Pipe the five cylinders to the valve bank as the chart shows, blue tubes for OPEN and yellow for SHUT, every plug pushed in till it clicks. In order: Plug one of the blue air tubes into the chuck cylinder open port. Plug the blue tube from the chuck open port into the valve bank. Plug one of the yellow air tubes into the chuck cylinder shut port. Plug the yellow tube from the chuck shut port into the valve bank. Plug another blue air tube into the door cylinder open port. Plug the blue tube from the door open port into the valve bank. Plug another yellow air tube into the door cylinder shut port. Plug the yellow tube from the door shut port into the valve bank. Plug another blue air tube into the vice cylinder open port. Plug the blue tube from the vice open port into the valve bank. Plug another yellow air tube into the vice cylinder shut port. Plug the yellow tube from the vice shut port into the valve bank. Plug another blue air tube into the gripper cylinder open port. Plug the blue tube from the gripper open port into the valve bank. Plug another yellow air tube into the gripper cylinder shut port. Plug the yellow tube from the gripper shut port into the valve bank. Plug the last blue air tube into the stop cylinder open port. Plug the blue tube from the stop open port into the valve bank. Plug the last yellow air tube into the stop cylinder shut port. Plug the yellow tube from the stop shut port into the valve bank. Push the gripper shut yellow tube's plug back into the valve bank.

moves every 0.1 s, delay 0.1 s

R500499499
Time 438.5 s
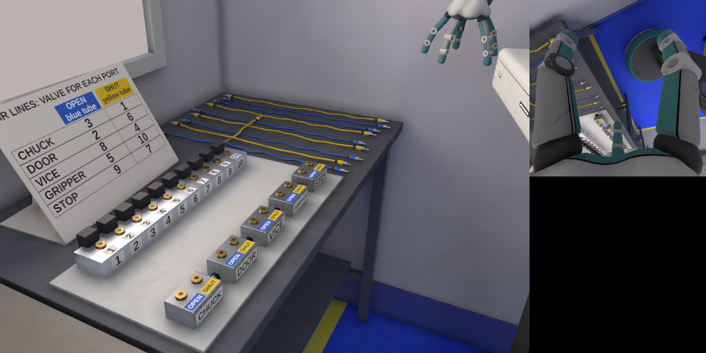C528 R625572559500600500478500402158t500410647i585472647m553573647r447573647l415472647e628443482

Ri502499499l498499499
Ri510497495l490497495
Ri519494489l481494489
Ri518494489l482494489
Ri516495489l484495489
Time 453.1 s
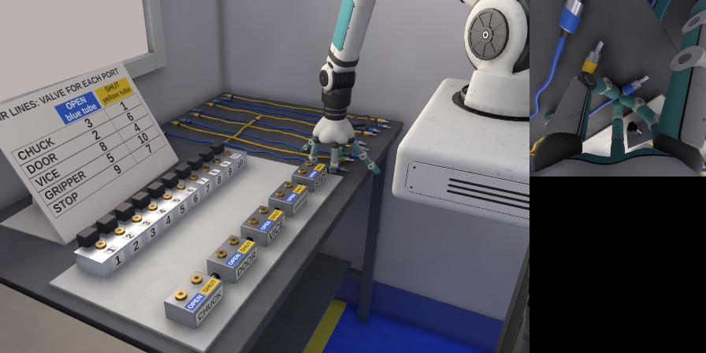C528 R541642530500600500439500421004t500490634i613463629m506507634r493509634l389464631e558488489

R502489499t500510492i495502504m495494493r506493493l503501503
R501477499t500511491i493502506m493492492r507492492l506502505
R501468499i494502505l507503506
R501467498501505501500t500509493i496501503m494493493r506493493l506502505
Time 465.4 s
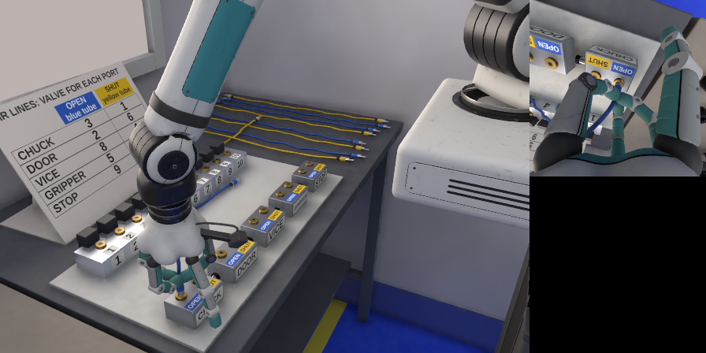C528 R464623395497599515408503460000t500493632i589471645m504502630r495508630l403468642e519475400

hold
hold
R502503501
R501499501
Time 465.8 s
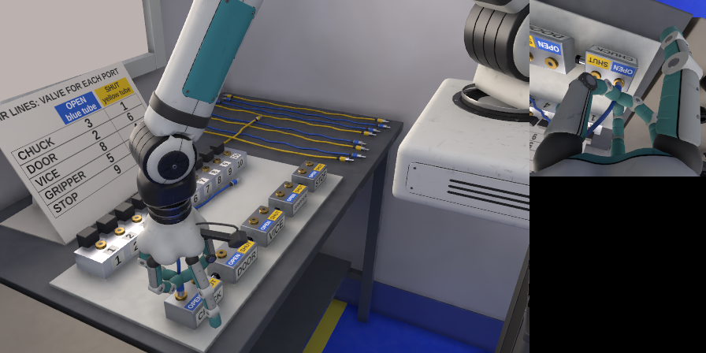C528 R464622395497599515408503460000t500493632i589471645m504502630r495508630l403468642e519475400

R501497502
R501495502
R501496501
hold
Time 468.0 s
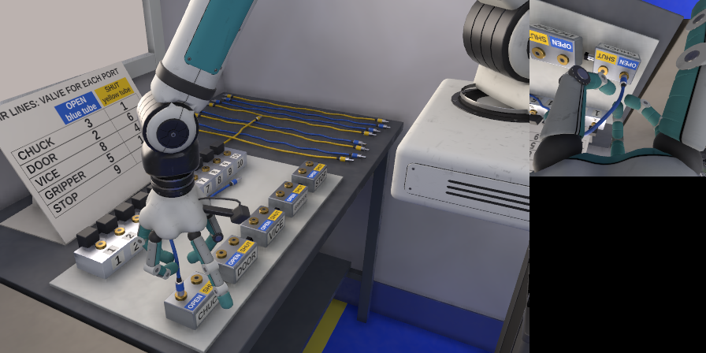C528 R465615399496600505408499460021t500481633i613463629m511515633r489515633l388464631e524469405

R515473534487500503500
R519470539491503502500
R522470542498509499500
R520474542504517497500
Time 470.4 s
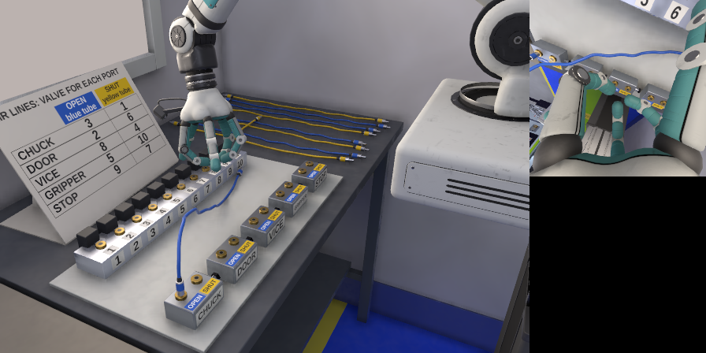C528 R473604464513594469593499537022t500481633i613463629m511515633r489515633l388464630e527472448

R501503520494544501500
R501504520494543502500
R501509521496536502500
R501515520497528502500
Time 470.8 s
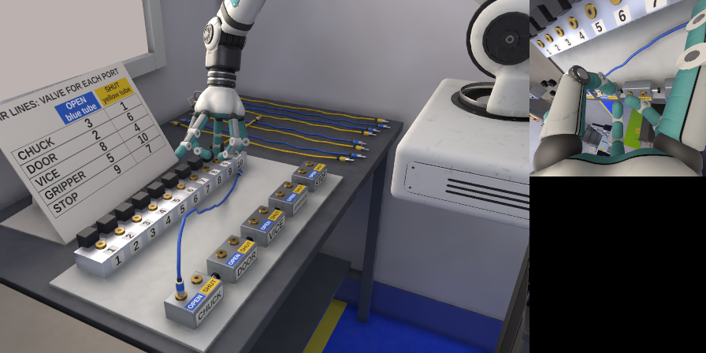C528 R472607473488591460596500471022t500481633i613463629m511515633r489515633l388464630e532472457

R500523520498517501500
R499528520500507501500
R499520513500502501500
R501507505
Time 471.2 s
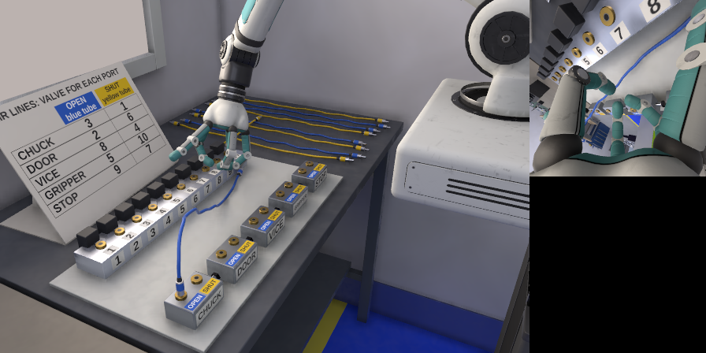C528 R471617482479590462587500451022t500481633i613463629m511515633r489515633l388464630e532479464

R502500500501500500500
hold
hold
hold
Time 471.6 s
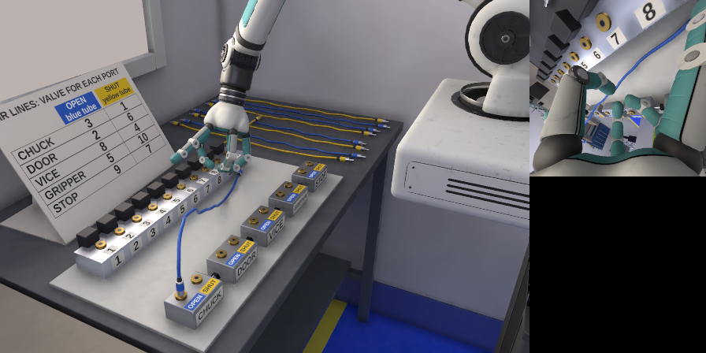C528 R471618482478590462587500451022t500481633i613463629m511515633r489515633l388464630e532480465

hold
hold
R501499499
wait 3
R500512495t500497500m502502500r499502500
R500523491499500500500m502503500r498502500
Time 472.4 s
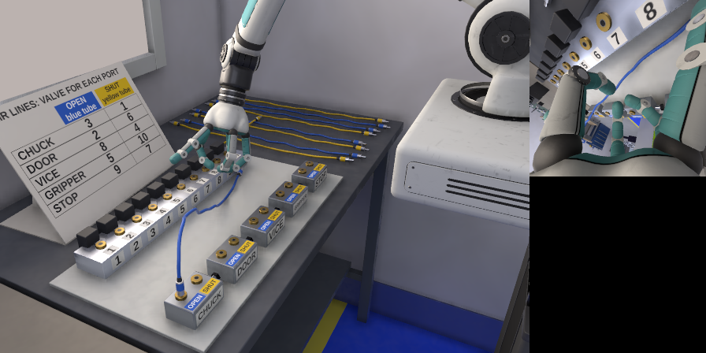C528 R471618482478590462587500451022t500481633i613463629m511515633r489515633l388464630e531480465

R500523492t500497500
R501516496m501501500r499501500
R507509500
R513504502
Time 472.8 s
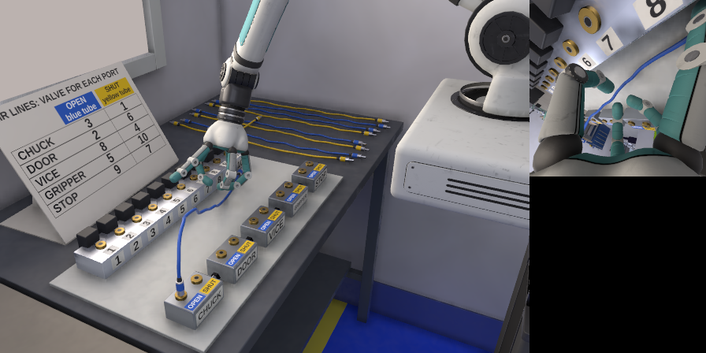C528 R471628479479590461587499451028t500478633i613463629m513518633r487517633l388464630e528486467

R517501503
R519499503
R519499502
R519499500
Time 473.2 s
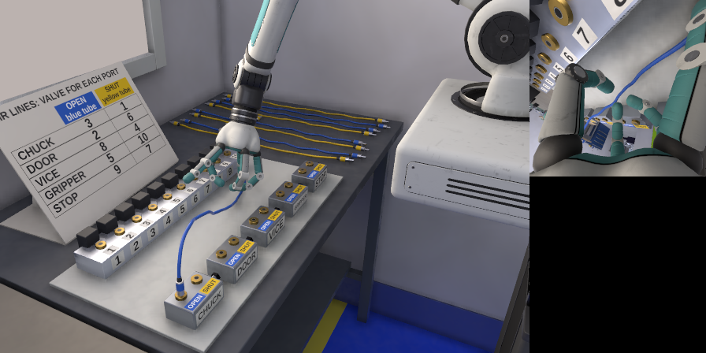C528 R478628480478590462587500451028t500478633i613463629m513518633r487517633l388464630e530485468

R520499499
R520499499
R517495500
R513489501
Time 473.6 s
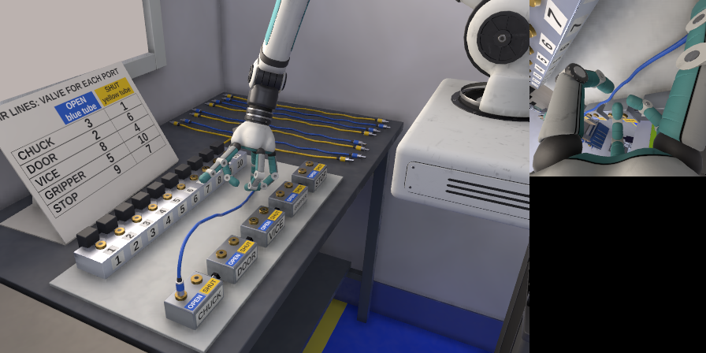C528 R486628480478590462587500451028t500478633i612463629m513518633r487517633l388464630e534483470

R509484507503499499500
R507485515507497496500
R509495530514493493500
R512506545520490490500
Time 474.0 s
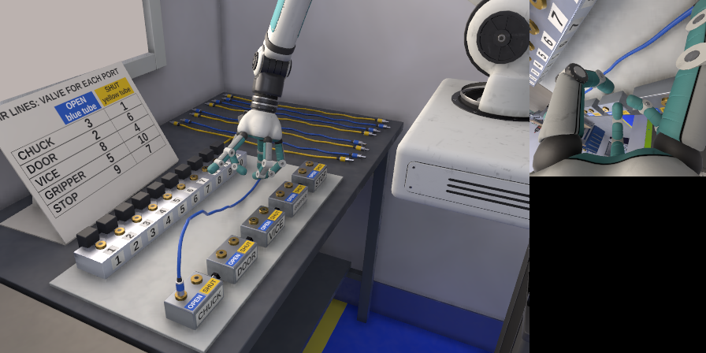C528 R490623486483593468589500454028t500478633i613463629m513518633r487517633l388464630e537477468

R513511551522489490500
R513512548522489491500
R509507530515493494500
R503502511
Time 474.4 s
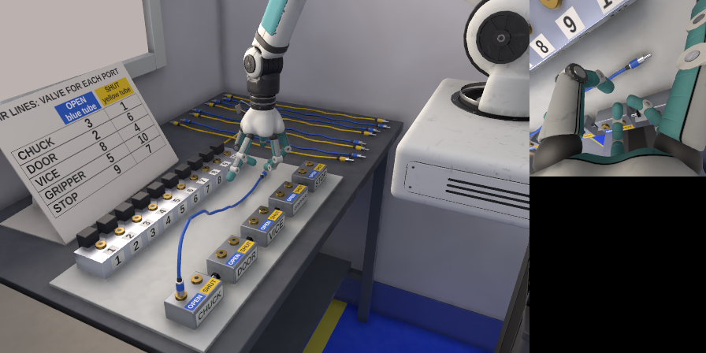C528 R496628507499600496595500469028t500478633i613463629m513518633r487517633l388464630e536479469

R502500501502499499500
hold
R501499500
hold
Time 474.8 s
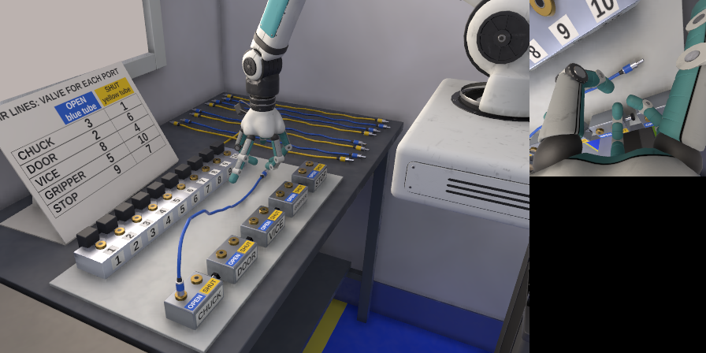C528 R496628508500600499595500470028t500478633i613463629m513518633r487517633l388464630e536480469

R500501500
R500512502500502501500
R500525504501504501500
R500526504501504500500
R500520503
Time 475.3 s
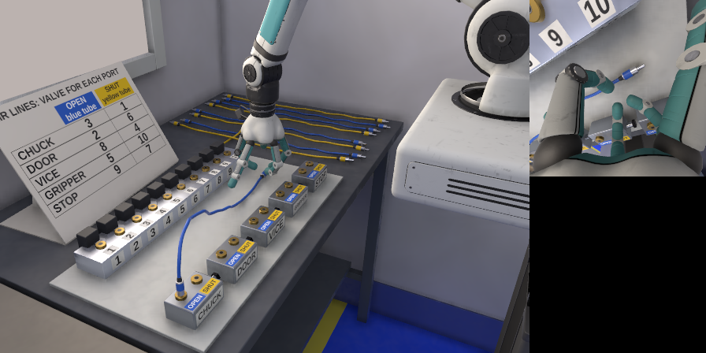C528 R496634509500600500594500467028t500478633i613463629m513518633r487517633l388464630e534484471

R501513501500501500500
R501508500
R501504500
R501503499
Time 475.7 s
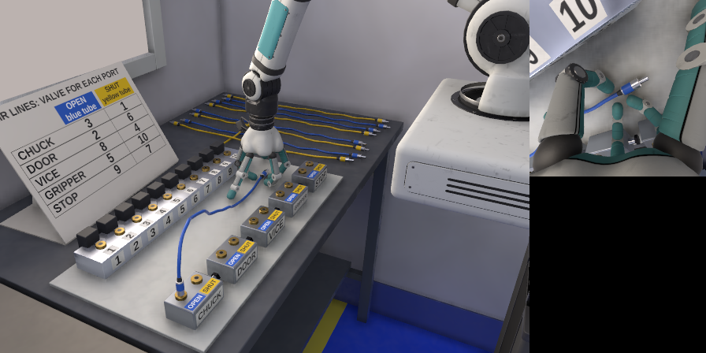C528 R496641510500600500594500465027t500478632i613463629m513517632r487517632l388464630e532490474

hold
Rr500501501
Rm500501501
hold
Rt500500501m500500501r500500501l499499499
Rt500504501m498497501r503497501
hold
Rt500504501m497497501r503497501
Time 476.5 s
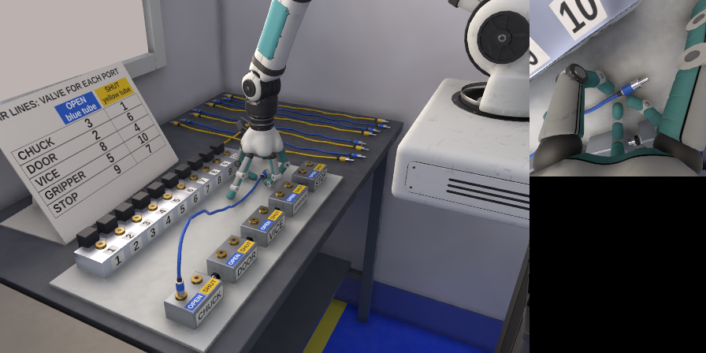C528 R495641510500600500594500465025t500480632i613463629m512517632r488517632l388463630e532490474

Rt500504501m497496501r502496501
Rt500504501r502496501
Rt500504501m498496501r502496501
Rt500504500m498496500r503496500
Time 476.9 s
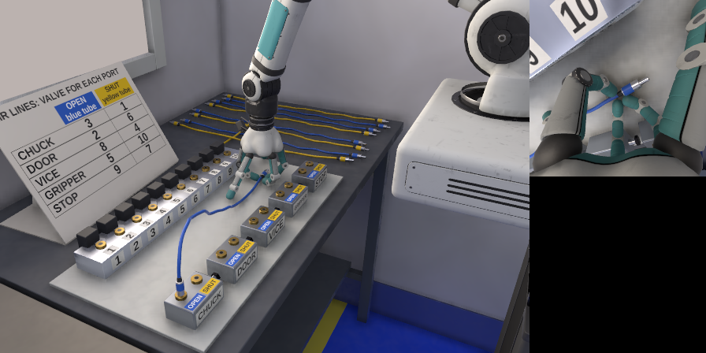C528 R495641510500600500594500465013t500486632i613463629m508512632r491512632l388463629e532490474

Rt500504500m497496500
Rt500504501r503497501
Rt500505500m497497500r503497500
Rt500499500m497496500r501500500
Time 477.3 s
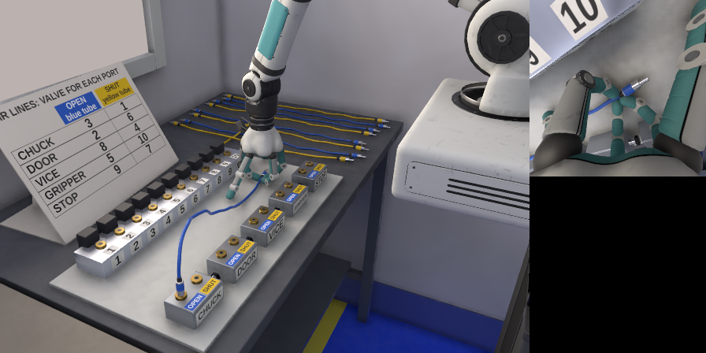C528 R495641510500600500594500465005t500490633i613463629m507509633r493509633l388463629e532490474

Rm498497500r500500499
Rt500504497i499500501m498497497r503497497
Rt500509495i495501504m496496496r505494496l503501503
Rt500512492i494502505m495494493r506492493l507502506
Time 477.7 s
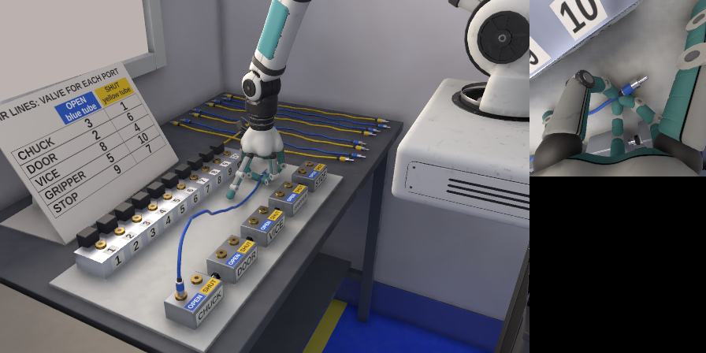C528 R495641510500600500594500465005t500489632i612463629m506507632r493509632l388463629e532490474

R502502499i494502505r506492494l507503507
R502496499t500510493i494502505l507503506
R502488499i494502505
R501478499t500508494i494502505m495494495r505493495l507502505
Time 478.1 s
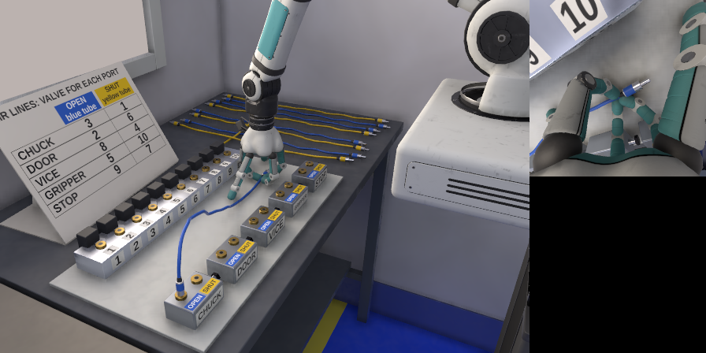C528 R495640510500600500594500465003t500491632i607465634m506507632r494508632l393465635e532489473

R501470499t500506496i494502504m497496497r504495497
R499465498500499500500t500505497i494502504m498497497r503496497
R496463495500496500500i494502504
R489466487500489500500i493502504
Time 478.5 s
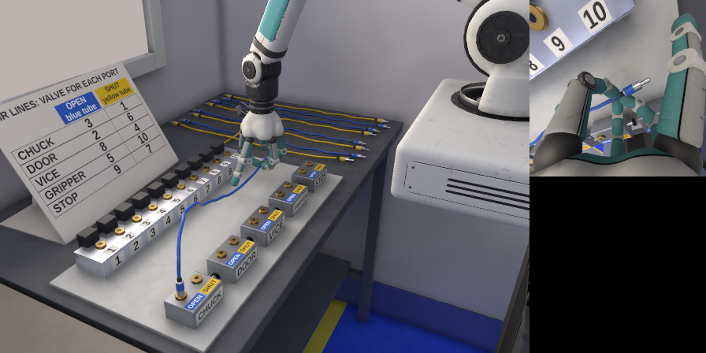C528 R495628510500600500594500465004t500491633i599468640m506508633r494508633l403468642e535481469

R482473477500482500500
R472480468500475500500
R466485461500469500500t500505496i497501501m497496496
R463488458500466500500t500506495i497501501m497495496r504495496
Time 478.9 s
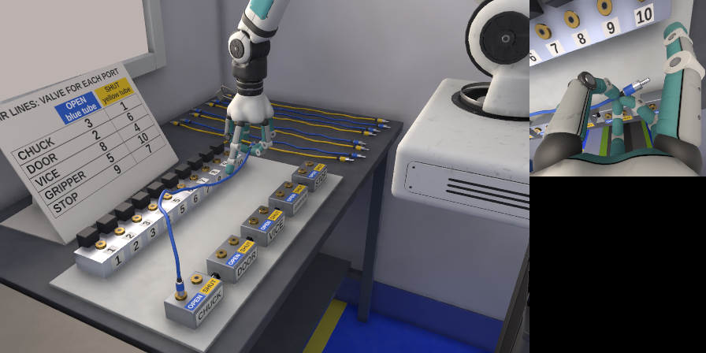C528 R487616500499600501600501491004t500491633i593470644m506509633r494508633l404469643e535472460

R463488457499465500500t500507494m496494495r504494495
R462488457499465500500t500508493m495493494r505493494
R462489457500466500500t500509493
R463493458498468499500t500510492m495492493r506492493
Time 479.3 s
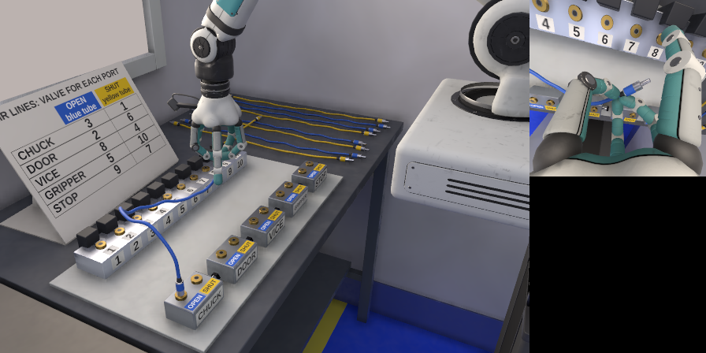C528 R470611481500600500590500543003t500491633i590471645m506508633r494508633l404469643e529471449

R464498459496471498500t500509493i499501501m495493494r505493494
R464507460495477495500r506493494
R464515461493481492500
R465521462492484490500t500506495m497495496r504495496l496499498
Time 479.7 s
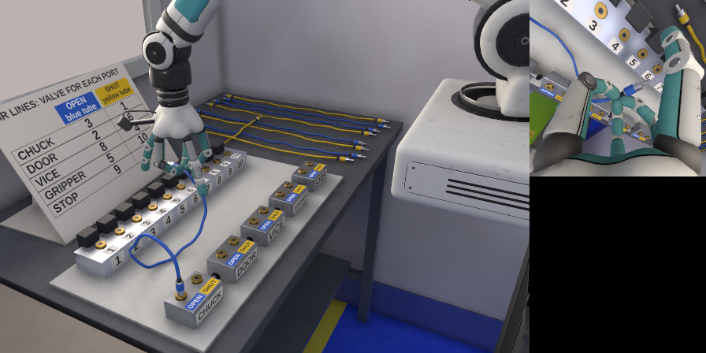C528 R453611462505600497563499578003t500491633i589471645m506508633r494508633l404469643e520477440

R467523465492487490500t500505496m497496496
R480515477495493494500m498496497r503496497
R495505492498498498500m497496496r504495496
R501499500r503496497l501500500
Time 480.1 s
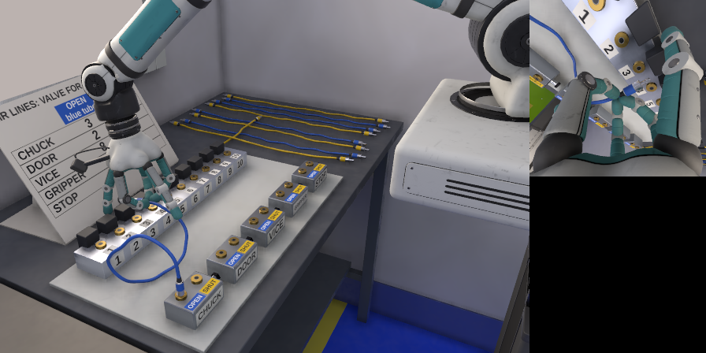C528 R440620448521597490546499589003t500491633i589472645m506508633r494508633l401468641e507496436

Ri499499500r504495496
Rt500507495m497495496l502501501
Rt500508494m496494495r505494495l504502502
Rt500508493m496493494r505493494l505502503
